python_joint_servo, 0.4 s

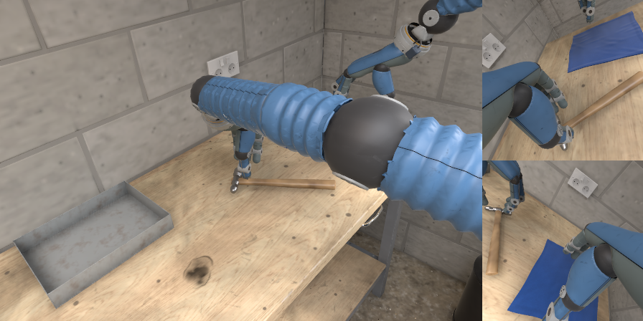R joints 152 -11 2 105 16 -10 -4, 735 -176 169, 0 0 -100, 100 0 0, 154, tips 26 -17 196, 37 167 199, 7 168 200, -22 168 194. L joints 105 12 45 38 -14 -55 -60, 912 133 89, 0 -2 -100, -48 88 -2, 49, tips 26 -37 198, 37 -112 200, 7 -112 200, -22 -113 193. Torso joints 243. Camera 309 712 649, 62 -56 -55, -71 -70 -9
right.servo_j([2.657, -0.192, 0.036, 1.834, 0.271, -0.169, -0.078])
right.gripper.move(0.154)
right.move_thumb(0.026, -0.017, 0.196)
right.move_index(0.037, 0.167, 0.199)
right.move_middle(0.007, 0.168, 0.200)
right.move_ring(-0.022, 0.168, 0.194)
left.servo_j([1.836, 0.212, 0.786, 0.662, -0.251, -0.960, -1.042])
left.gripper.move(0.049)
left.move_thumb(0.026, -0.037, 0.198)
left.move_index(0.037, -0.112, 0.200)
left.move_middle(0.007, -0.112, 0.200)
left.move_ring(-0.022, -0.113, 0.193)
torso.move(0.243)

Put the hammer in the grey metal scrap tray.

right.servo_j([2.658, -0.191, 0.037, 1.834, 0.271, -0.169, -0.078])
left.servo_j([1.754, 0.159, 0.815, 0.559, -0.235, -1.043, -1.137])
left.move_index(0.037, -0.113, 0.200)
left.move_middle(0.007, -0.113, 0.200)
left.move_ring(-0.022, -0.114, 0.193)
